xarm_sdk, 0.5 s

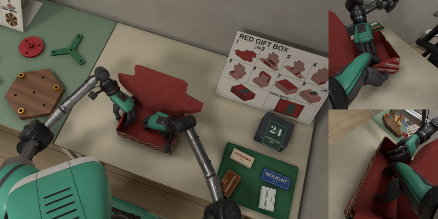R 486 -69 17, 1 1 -100, 11 99 1, 72, tips 14 2 124, 21 90 125, 4 90 125, -12 91 122, -28 91 108. L 476 73 31, -42 -4 -91, 3 100 -6, 6, tips 19 -39 122, 20 -59 124, 4 -61 124, -12 -60 121, -29 -60 109. Base. Camera 91 -219 1226, 38 12 -92, 34 -94 2
right.set_servo_cartesian([485.9, -69.5, 16.5, 179.3, 0.5, 173.9])
right.set_gripper_position(642)
right.move_thumb(14.2, 2.5, 123.7)
right.move_index(20.6, 90.2, 125.3)
right.move_middle(3.6, 89.7, 124.8)
right.move_ring(-12.2, 91.5, 122.0)
right.move_little(-27.6, 91.3, 108.5)
left.set_servo_cartesian([475.6, 73.3, 30.8, -176.0, -24.6, 176.6])
left.set_gripper_position(51)
left.move_thumb(19.1, -39.4, 121.9)
left.move_index(20.5, -59.0, 124.3)
left.move_middle(4.4, -61.2, 123.6)
left.move_ring(-11.7, -59.6, 121.0)
left.move_little(-28.5, -59.7, 109.0)
base.move(0.0, 0.0, 0.0)

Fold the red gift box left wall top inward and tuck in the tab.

right.set_servo_cartesian([486.6, -70.9, 1.2, 178.5, -0.3, 174.0])
right.set_gripper_position(627)
right.move_thumb(15.3, 4.5, 124.4)
right.move_index(20.7, 89.8, 125.4)
right.move_middle(4.0, 89.7, 125.5)
right.move_ring(-12.1, 91.7, 122.0)
right.move_little(-28.2, 92.2, 108.0)
left.set_servo_cartesian([474.8, 75.0, 10.1, -176.1, -28.1, 177.8])
left.set_gripper_position(4)
left.move_thumb(16.0, -44.4, 120.1)
left.move_index(20.8, -55.9, 123.4)
left.move_middle(4.4, -61.4, 123.6)
left.move_ring(-12.7, -59.7, 121.0)
left.move_little(-27.0, -59.8, 109.3)
